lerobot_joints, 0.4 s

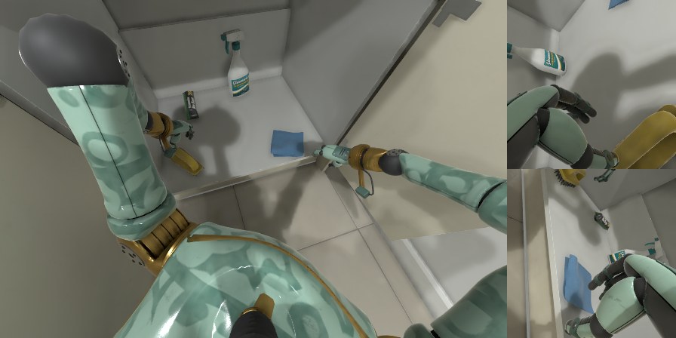R joints 121 20 34 91 17 -18 -109, 466 -34 113, 32 10 -94, 10 98 14, 30, tips 13 10 105, 13 69 106, 5 37 62. L joints 154 13 -50 125 -82 27 32, 306 402 125, -10 28 -96, -99 6 12, 50, tips 13 -9 105, 18 -71 105, 3 -72 105. Torso joints 23. Camera 111 31 577, 42 22 -88, 47 -89 0
{"right_j1.pos": 121.0, "right_j2.pos": 20.5, "right_j3.pos": 34.2, "right_j4.pos": 90.6, "right_j5.pos": 17.5, "right_j6.pos": -17.7, "right_j7.pos": -109.3, "right_grip.pos": 37, "right_thumb_x.pos": 12.9, "right_thumb_y.pos": 10.2, "right_thumb_z.pos": 104.5, "right_index_x.pos": 12.6, "right_index_y.pos": 68.6, "right_index_z.pos": 105.7, "right_middle_x.pos": 5.4, "right_middle_y.pos": 36.5, "right_middle_z.pos": 62.2, "left_j1.pos": 153.9, "left_j2.pos": 13.4, "left_j3.pos": -50.2, "left_j4.pos": 125.2, "left_j5.pos": -82.4, "left_j6.pos": 26.9, "left_j7.pos": 32.1, "left_grip.pos": 63, "left_thumb_x.pos": 12.8, "left_thumb_y.pos": -8.8, "left_thumb_z.pos": 104.7, "left_index_x.pos": 17.6, "left_index_y.pos": -71.3, "left_index_z.pos": 105.5, "left_middle_x.pos": 3.4, "left_middle_y.pos": -72.3, "left_middle_z.pos": 105.1, "t1.pos": 22.6}

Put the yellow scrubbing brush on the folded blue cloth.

{"right_j1.pos": 120.9, "right_j2.pos": 20.5, "right_j3.pos": 34.2, "right_j4.pos": 90.6, "right_j5.pos": 17.5, "right_j6.pos": -17.6, "right_j7.pos": -109.3, "right_grip.pos": 37, "right_thumb_x.pos": 13.0, "right_thumb_y.pos": 10.0, "right_thumb_z.pos": 104.5, "right_index_x.pos": 12.3, "right_index_y.pos": 68.2, "right_index_z.pos": 105.9, "right_middle_x.pos": 5.4, "right_middle_y.pos": 37.1, "right_middle_z.pos": 62.2, "left_j1.pos": 146.9, "left_j2.pos": 5.0, "left_j3.pos": -52.0, "left_j4.pos": 130.2, "left_j5.pos": -64.2, "left_j6.pos": 27.4, "left_j7.pos": 13.7, "left_grip.pos": 65, "left_thumb_x.pos": 12.8, "left_thumb_y.pos": -6.9, "left_thumb_z.pos": 104.7, "left_index_x.pos": 17.6, "left_index_y.pos": -72.3, "left_index_z.pos": 105.5, "left_middle_x.pos": 3.4, "left_middle_y.pos": -72.0, "left_middle_z.pos": 105.1, "t1.pos": 22.6}
